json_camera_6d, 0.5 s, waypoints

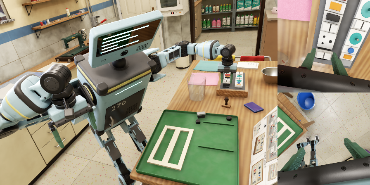R -204 140 694, 16 86 48, -77 41 -49, 110. L 579 -76 1364, 16 86 49, 90 7 -43, 44. Base. Camera 757, -16 -86 -48
{"right": {"position": [-0.204, 0.140, 0.694], "rotation": [0.620, 0.290, -0.729, -0.769, 0.411, -0.490], "gripper": 0.110}, "left": {"position": [0.579, -0.076, 1.364], "rotation": [0.403, -0.512, 0.759, 0.901, 0.074, -0.428], "gripper": 0.044}, "base": [0.000, 0.000, 0.000]}

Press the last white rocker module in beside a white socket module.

{"right": {"position": [-0.204, 0.140, 0.694], "rotation": [0.620, 0.290, -0.729, -0.769, 0.411, -0.489], "gripper": 0.110}, "left": {"position": [0.583, -0.055, 1.376], "rotation": [0.403, -0.511, 0.759, 0.900, 0.074, -0.429], "gripper": 0.034}, "base": [0.000, 0.000, 0.000]}
